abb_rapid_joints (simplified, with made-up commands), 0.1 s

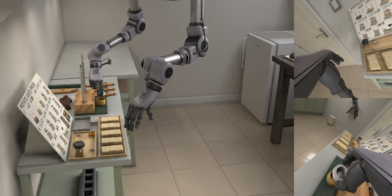R joints -24 11 102 44 -56 -64, 269 -244 85, 0 0 -100, 61 79 0, 43, tips 15 18 124, 23 76 125, 5 75 126, -12 43 56, -28 40 51. L joints 4 10 87 16 -55 -10, 507 322 175, 0 0 -100, -99 13 0, 96, tips 15 12 123, 26 -105 124, 5 -106 125, -16 -106 122, -40 -102 103. Torso joints 710. Base. Camera 1329 1188 757, -66 -66 -37, -70 71 -2
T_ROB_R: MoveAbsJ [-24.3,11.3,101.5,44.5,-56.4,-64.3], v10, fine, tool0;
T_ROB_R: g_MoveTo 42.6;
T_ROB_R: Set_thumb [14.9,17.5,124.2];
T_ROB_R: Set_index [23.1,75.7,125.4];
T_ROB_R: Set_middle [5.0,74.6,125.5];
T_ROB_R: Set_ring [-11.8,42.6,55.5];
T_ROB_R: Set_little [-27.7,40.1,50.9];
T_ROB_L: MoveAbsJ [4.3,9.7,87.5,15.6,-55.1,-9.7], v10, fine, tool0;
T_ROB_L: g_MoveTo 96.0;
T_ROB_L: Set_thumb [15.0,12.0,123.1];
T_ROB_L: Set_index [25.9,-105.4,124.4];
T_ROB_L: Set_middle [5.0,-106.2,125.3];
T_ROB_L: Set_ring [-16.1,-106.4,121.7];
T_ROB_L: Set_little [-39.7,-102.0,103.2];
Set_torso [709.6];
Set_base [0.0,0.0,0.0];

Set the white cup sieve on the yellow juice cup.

T_ROB_R: MoveAbsJ [-23.5,10.9,99.2,45.0,-55.4,-65.8], v100, fine, tool0;
T_ROB_R: g_MoveTo 27.6;
T_ROB_R: Set_thumb [16.9,39.6,119.3];
T_ROB_R: Set_index [22.1,63.6,123.4];
T_ROB_R: Set_middle [5.0,64.5,122.6];
T_ROB_R: Set_ring [-11.6,42.3,55.9];
T_ROB_R: Set_little [-27.5,40.2,50.8];
Set_base [0.0,-0.2,0.0];
